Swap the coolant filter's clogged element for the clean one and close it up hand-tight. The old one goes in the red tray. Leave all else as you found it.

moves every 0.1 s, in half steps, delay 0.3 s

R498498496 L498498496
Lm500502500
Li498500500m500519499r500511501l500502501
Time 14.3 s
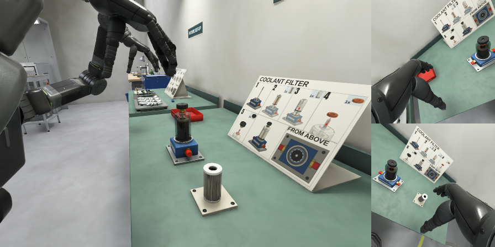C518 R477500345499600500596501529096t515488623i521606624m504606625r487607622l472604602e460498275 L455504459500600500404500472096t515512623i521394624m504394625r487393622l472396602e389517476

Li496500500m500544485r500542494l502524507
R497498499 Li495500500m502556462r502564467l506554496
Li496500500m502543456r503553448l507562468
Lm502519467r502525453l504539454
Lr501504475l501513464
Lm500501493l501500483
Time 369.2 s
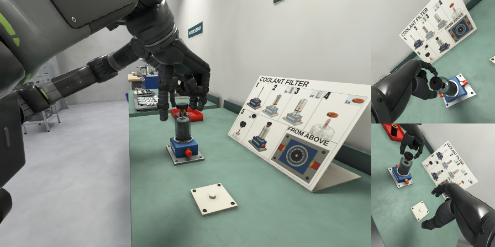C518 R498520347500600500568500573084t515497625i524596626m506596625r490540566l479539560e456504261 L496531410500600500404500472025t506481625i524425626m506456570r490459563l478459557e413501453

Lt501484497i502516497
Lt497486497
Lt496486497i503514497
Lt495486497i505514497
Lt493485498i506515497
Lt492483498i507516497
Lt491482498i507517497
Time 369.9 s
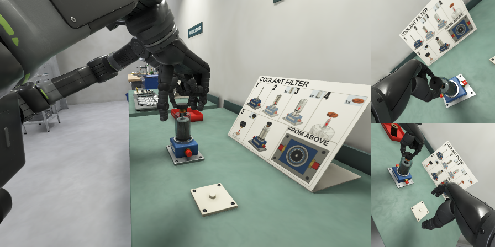C518 R498520347500600500568500573084t515497625i524596626m506596625r490540566l479539560e456504261 L497531410500600500404500472022t516479624i514428626m506456570r490459563l478459557e413501453

Lt491481497i505517496
Lt492480497i503517496
Lt493480497i500516496
Lt487495498i505500500
Lt485498498i505495501
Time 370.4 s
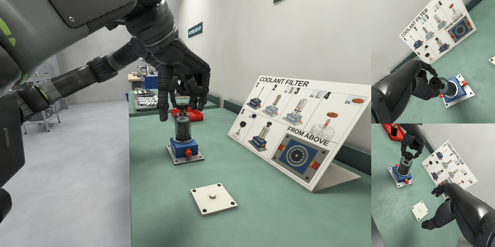C518 R498520346500600500568500573084t515497625i524596626m506596625r490540566l479539560e456504261 L497531409500600500404500471019t511478626i527432626m506456570r490459563l478459557e413501452

Lt487499498i504494501
L498498505t501504499i497492500
Lt513508500i488491500
Lt520508500i481492500
Lt518505499i483496500
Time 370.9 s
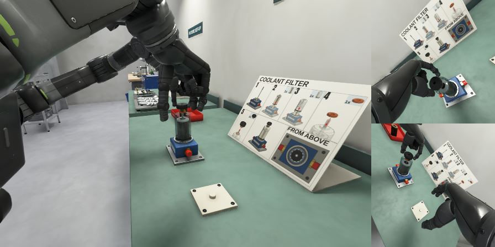C518 R498520347500600500568500573084t515497625i524596626m506596625r490540566l479539560e456504261 L497531410500600500404500471016t495475625i535433626m506456570r490459563l478459557e413502453

Lt511498499i491503499
Lt504489499i498511499
Lt501484498i501516498
Lt497486498i502515498
Lt496487497
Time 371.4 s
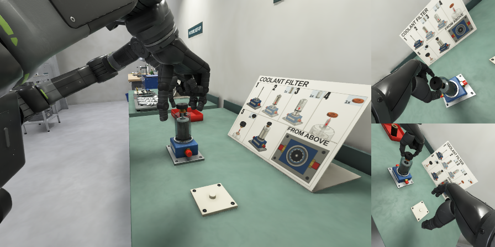C518 R498520347500600500568500573084t515497625i524596626m506596625r490540566l479539560e456504261 L497531410500600500404500472027t517482624i515424626m506456570r490459563l478459557e413501453

Lt495486497i504514497
Lt494485497i505515496
Lt493484497i507516496
Lt491483498i507516497
Lt489481498i506518497
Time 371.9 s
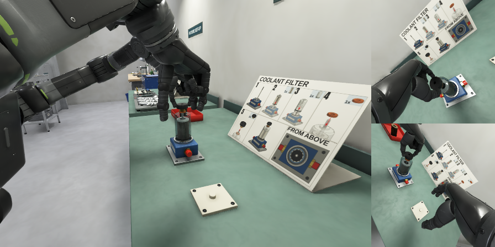C518 R498520346500600500568500573084t515497625i524596626m506596625r490540566l479539560e456504261 L497531410500600500404500471022t516479625i516428626m506456570r490459563l478459557e413501453

Lt491481498i504517497
Lt492480497i501517496
Lt487495498i505501500
Lt485498498i505497500
Lt486499498i505495501
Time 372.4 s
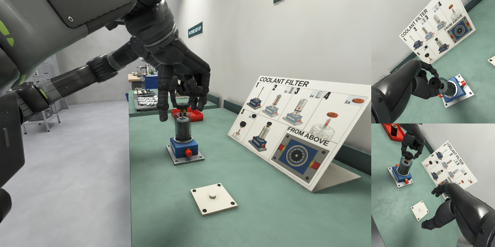C518 R498520346500600500568500573084t515497625i524596626m506596625r490540566l479539560e456504261 L496530408500600500404500472016t509476626i529436626m506456570r490459563l478459557e414501452

Lt498502499i500494500
Lt509507500i491492500
Lt518508500i483491500
Lt520507500i481494500
Lt514501499i488500500
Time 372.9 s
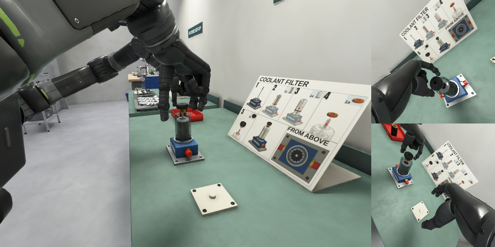C518 R498520347500600500568500573084t515497625i524596626m506596625r490540566l479539560e456504261 L497531411500600500404500471017t496476625i534431626m506456570r490459563l478459557e413501453

Lt506493499i495508499
Lt501486498i500515498
Lt500484497i501515497
Lt497486497i502514497
Lt496486497i504514497
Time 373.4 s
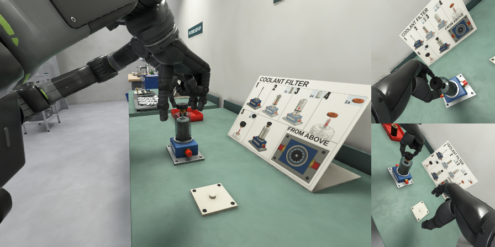C518 R498520347500600500568500573084t515497625i524596626m506596625r490540566l479539560e456504261 L497531410500600500404500472024t517480624i514427626m506456570r490459563l478459557e413501453

Lt494486498i505515497
Lt493485498i506515497
Lt491483498i507516497
Lt490482497i507517496
Lt490481497i505518496
Lt492480497i502517496
Li499515497
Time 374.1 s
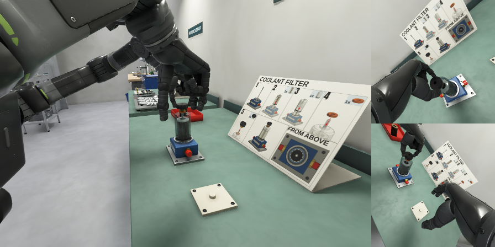C518 R498520347500600500568500573084t515497625i524596626m506596625r490540566l479539560e456504261 L497531410500600500404500471021t514478625i521428626m506456570r490459563l478459557e413501453

Lt493488499i500507499
Lt488495498i503499500
Lt485499497i506495500
Lt491500498i502493500
Lt503505499i494491500
